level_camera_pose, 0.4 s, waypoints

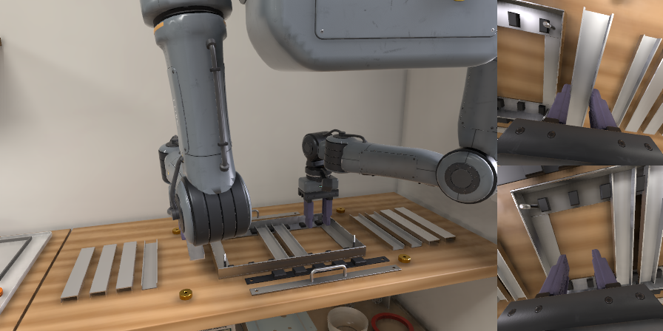R 176 401 905, 1 100 0, -97 1 -23, 40. L -150 387 823, 1 100 0, -97 1 -24, 33. Base. Camera 458, -1 26 97, 100 3 0
R544600476501600500403501477040 L462597456501600500403501476033 B500500500

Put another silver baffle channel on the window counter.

R525600471500600500403500476040 L450606453500600500403500476025
